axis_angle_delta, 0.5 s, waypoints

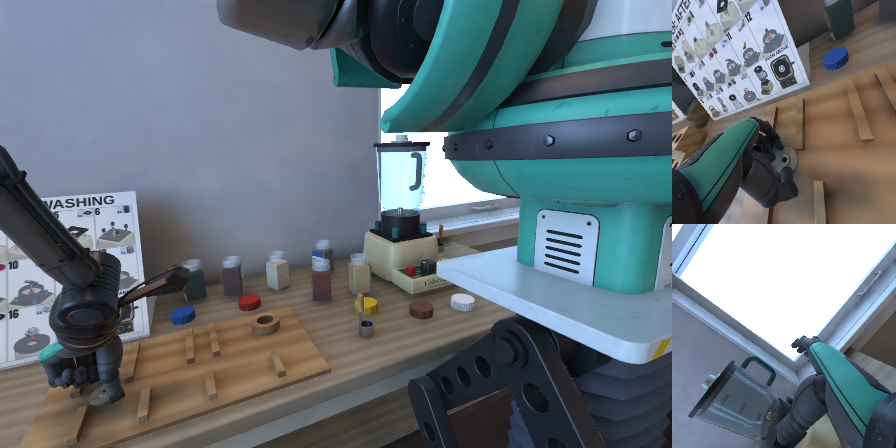R 419 -271 252, 57 82 0, 82 -57 0, 96, tips 15 -33 109, 21 127 110, 4 127 112, -12 127 108, -30 122 87. L 289 533 5, 0 0 -100, -87 -50 0, 15, tips 17 -26 107, 17 -68 108, 6 -44 74, -10 -40 66, -22 -39 60. Base. Camera -214 372 343, 90 -36 -24, -38 -92 -3

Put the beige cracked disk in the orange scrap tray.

right position: 0.0 0.0 0.0; thumb: 0.1 0.0 0.0; index: 0.0 0.0 -0.1; middle: 0.0 -0.1 0.0; ring: 0.0 0.0 0.0; little: 0.0 0.0 0.0
left position: 0.0 0.0 -0.3; gripper: 1.5; thumb: 0.0 0.0 0.0; middle: 0.0 0.0 0.0; ring: 0.0 0.0 0.0; little: 0.0 0.0 0.0
